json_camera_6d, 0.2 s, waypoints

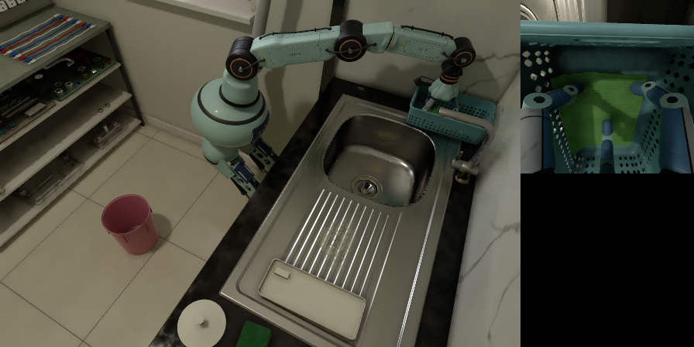R 648 -225 1282, 3 64 76, 85 -42 32, 76, tips 0 -46 146, 40 23 146, -40 23 146. Base. Camera 1714, -1 -64 -77
{"arm": {"position": [0.648, -0.225, 1.282], "rotation": [-0.529, -0.638, 0.560, 0.848, -0.423, 0.320], "gripper": 0.076, "thumb": [0.000, -0.046, 0.146], "index": [0.040, 0.023, 0.146], "middle": [-0.040, 0.023, 0.146]}, "base": [0.000, 0.000, 0.000]}

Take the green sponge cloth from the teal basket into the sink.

{"arm": {"position": [0.649, -0.220, 1.286], "rotation": [-0.529, -0.633, 0.566, 0.848, -0.425, 0.317], "gripper": 0.076, "thumb": [0.000, -0.046, 0.146], "index": [0.040, 0.023, 0.146], "middle": [-0.040, 0.023, 0.146]}, "base": [0.000, 0.000, 0.000]}
